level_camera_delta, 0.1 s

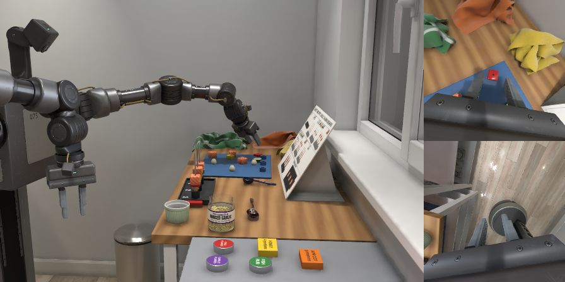R -348 409 1062, 0 100 0, -89 0 -46, 32. L 188 431 1974, 45 77 45, 70 1 -72, 44. Base. Camera 511, 0 21 98, 100 0 0

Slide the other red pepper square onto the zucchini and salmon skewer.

R500500500 L506511505500500499500 B500500500
